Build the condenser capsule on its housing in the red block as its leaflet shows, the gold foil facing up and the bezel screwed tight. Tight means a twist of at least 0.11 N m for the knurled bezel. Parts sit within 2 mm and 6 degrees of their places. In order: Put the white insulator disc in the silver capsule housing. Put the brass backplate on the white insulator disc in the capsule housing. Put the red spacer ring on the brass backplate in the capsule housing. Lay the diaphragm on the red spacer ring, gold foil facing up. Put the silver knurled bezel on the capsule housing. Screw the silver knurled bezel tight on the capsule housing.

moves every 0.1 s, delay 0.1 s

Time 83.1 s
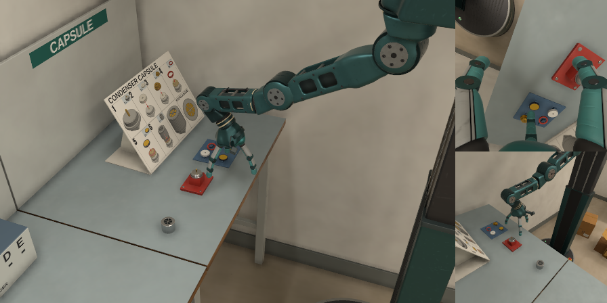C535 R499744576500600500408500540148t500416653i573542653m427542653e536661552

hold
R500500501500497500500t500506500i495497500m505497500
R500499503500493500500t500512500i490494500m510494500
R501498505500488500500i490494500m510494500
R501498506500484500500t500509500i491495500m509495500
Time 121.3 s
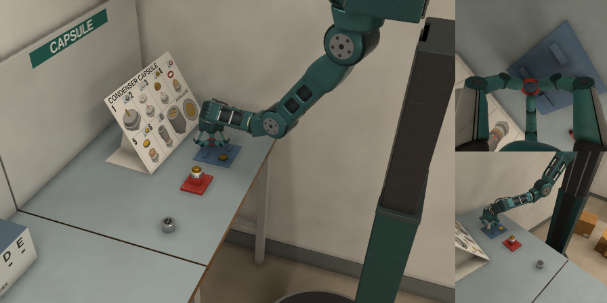C535 R483754623499597525502525403028t500476636i518511636m482511636e535686553

R496488484497500500500
R494485476496500500500
R492484468495500500500
R490484462495500499500i497497498m503497498
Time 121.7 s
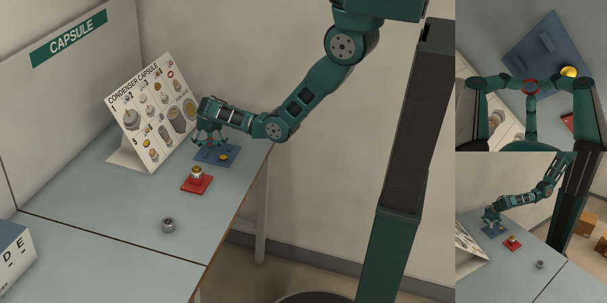C535 R481749616499598521502521402028t500476636i518511636m482511636e536688550

R489485458495500499500t500503498i497497498m504496498
R488487456494500500500i496497498m504496498
R489490456494500500500t500504498i496497498m504496498
R490493456494500499500i496497498m504496497
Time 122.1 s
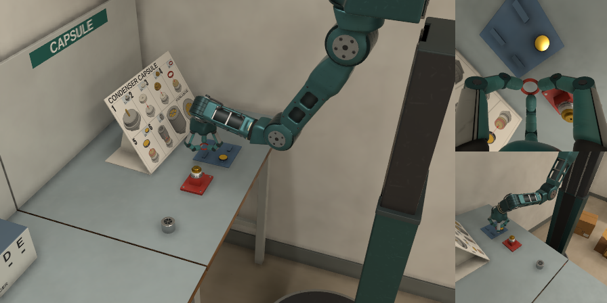C535 R476743597499599514502514401028t500476636i518511636m482510637e537690544

R490496457495500499500i496497498m504496497
R491498459495501500500i496497498m504496497
R492501464494501500500t500503498i497497498m503496497
R494504471494500500500i498497498m503497498
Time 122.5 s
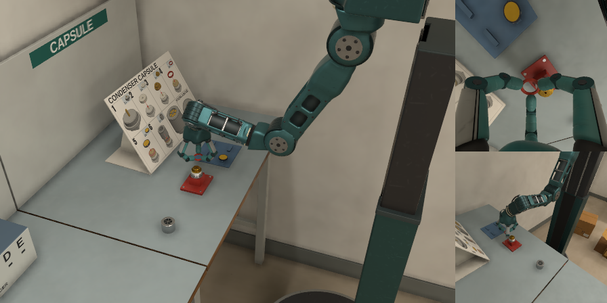C535 R473741579500600507501507400027t500476636i518511637m482510637e536690538

R496506481495500500500i498498498m503497498
R498507491496500500500i498498498m503497498
R499505498i498498499m503497498
Ri498498499m503497498
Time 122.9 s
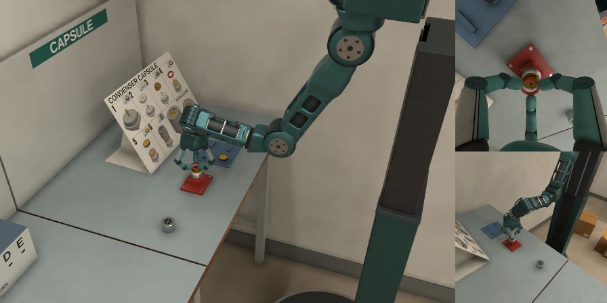C535 R471744572500600501501501400028t500476636i518511636m482511637e535690536

Ri498498499m503497498
Rt500503499i498498499m503497498
Ri498498499m503497498
R501500500i498498499m502497498
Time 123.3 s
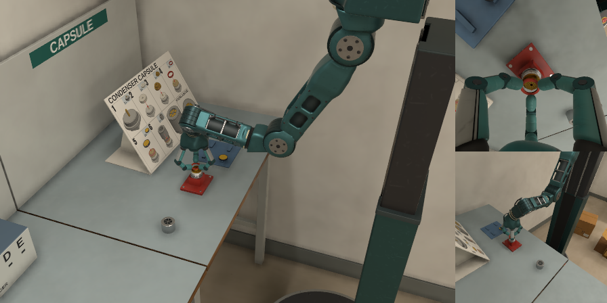C535 R471744572500600500501500400028t500476636i518511637m482510637e535690536

R502502499i498498498m502497498
R502503499i498498498m502497498
R501503499i498498498m503497498
R500503499i498498499m503497498
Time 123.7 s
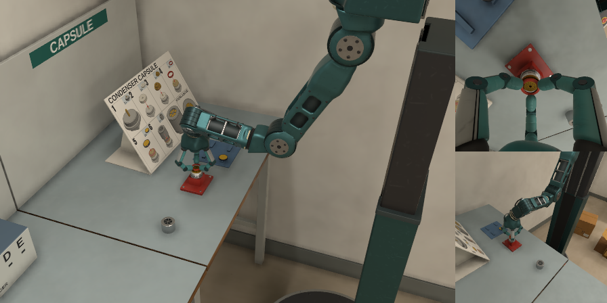C535 R472745572500600500501500400028t500476637i518511636m482511637e535691536

R500504499t500503498i498497499m503497498
R500504500i498497499m502497498
R500503500i498497499m502497498
Ri498497498m503497498
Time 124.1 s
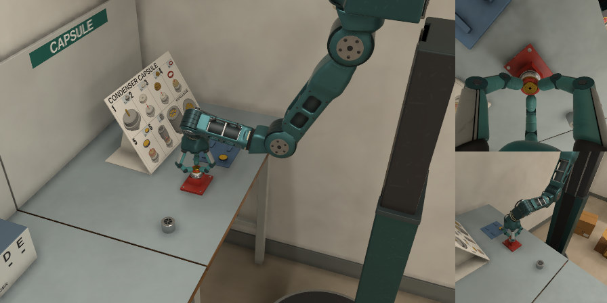C535 R472746572500600500501500400028t500476636i518511637m482511637e536691536

Ri498497498m503497498
Ri498497498m503497498
Ri498497498m503497498
Ri498497498m502497498
Rt500501499i499499499m501498499
Rt500500501i500500501m501500500
Rt500499500i501501500m499501500
Rt500498500i502501500m498501500
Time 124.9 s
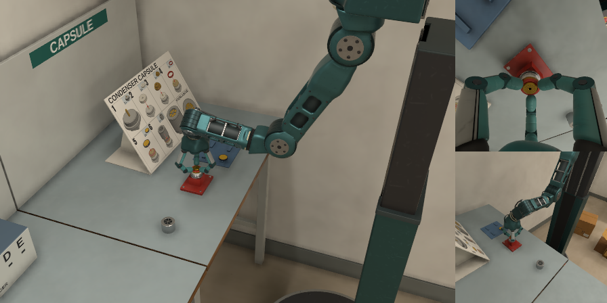C535 R472746572500600500501500400028t500476636i518511636m482511637e536691536

Rt500497500i503502500m497502500
Rt500496500i504502500m495503500
Rt500494500i507504500m493504500
Rt500496500
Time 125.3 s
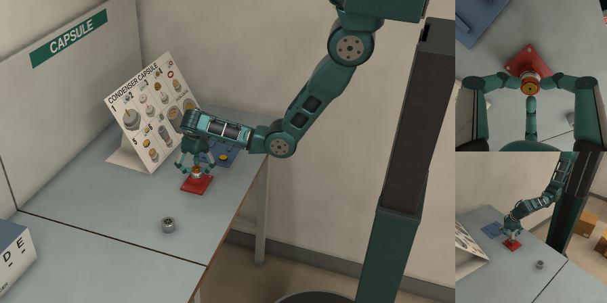C535 R472746572500600500501500400035t500473637i522513637m478513637e536691536

hold
hold
R500497500
R501492501
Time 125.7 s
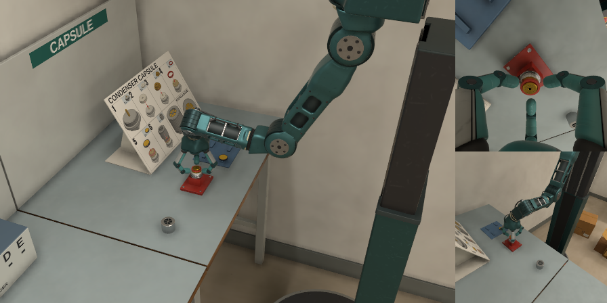C535 R472746572500600500501500400045t500469637i527515637m473515637e536691536

R505490508500499500500
R511491519500498499500
R516495528500497499500
R520501535500496500500
